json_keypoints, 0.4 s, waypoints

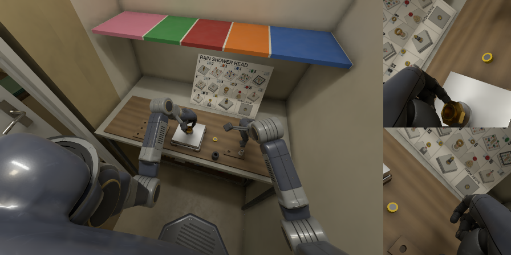R 521 -29 143, 0 -1 -100, 97 25 0, 32, tips 16 14 108, 16 79 109, 6 44 74, -10 40 66, -21 39 60. L 516 217 92, 0 0 -100, -87 49 0, 20, tips 15 -21 124, 15 -68 125, 6 -45 62, -11 -43 56, -22 -42 51. Camera 103 29 689, 56 24 -80, 39 -92 0
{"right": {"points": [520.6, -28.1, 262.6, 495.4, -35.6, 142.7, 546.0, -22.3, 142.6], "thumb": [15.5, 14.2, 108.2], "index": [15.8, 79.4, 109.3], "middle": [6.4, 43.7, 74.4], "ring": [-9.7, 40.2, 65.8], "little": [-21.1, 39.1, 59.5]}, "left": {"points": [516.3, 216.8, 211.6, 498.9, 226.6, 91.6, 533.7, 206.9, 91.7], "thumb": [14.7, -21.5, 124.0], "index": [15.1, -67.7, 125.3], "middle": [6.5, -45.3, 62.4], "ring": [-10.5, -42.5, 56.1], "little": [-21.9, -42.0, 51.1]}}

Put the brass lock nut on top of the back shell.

{"right": {"points": [520.5, -28.0, 262.6, 495.4, -35.5, 142.7, 545.8, -22.3, 142.6], "thumb": [15.4, 14.0, 108.2], "index": [15.8, 79.6, 109.3], "middle": [6.3, 43.4, 73.7], "ring": [-9.7, 40.2, 65.4], "little": [-21.0, 39.2, 59.7]}, "left": {"points": [516.1, 216.6, 207.8, 505.5, 222.6, 87.8, 526.8, 210.5, 87.9], "thumb": [16.0, -31.3, 122.2], "index": [16.1, -57.1, 122.4], "middle": [6.5, -44.6, 63.2], "ring": [-10.7, -42.7, 55.8], "little": [-21.4, -41.7, 51.1]}}
